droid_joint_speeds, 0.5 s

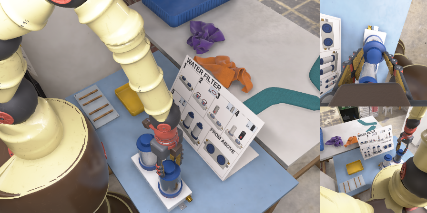R joints 25 15 33 118 -1 14 39, 388 -166 208, -1 0 -100, -89 -45 1, 57. Torso joints 409. Camera 250 -620 1134, 17 59 -79, 93 -35 -6

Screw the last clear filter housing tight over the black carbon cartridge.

[0.00, -0.01, 0.01, -0.01, -0.02, 0.00, -2.06, 0.56, 0.000]
